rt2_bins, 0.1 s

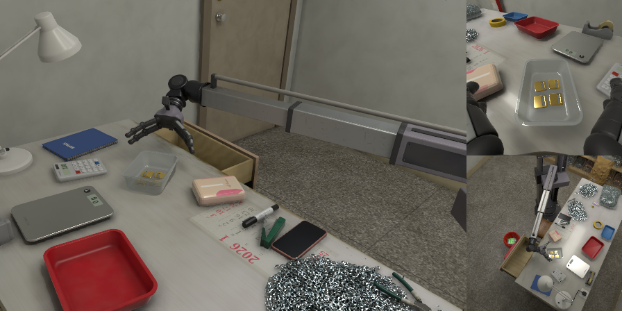R 1020 -282 856, 16 85 -51, 98 -19 0, 126, tips 18 -100 127, 18 101 129, -18 101 129, -18 -101 129. Camera 823 865 1427, -3 -89 -45, -100 -1 7

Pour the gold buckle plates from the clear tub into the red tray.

0 129 128 125 124 128 128 0 128 130 130 128 126 130 128 126 130 128 130 130
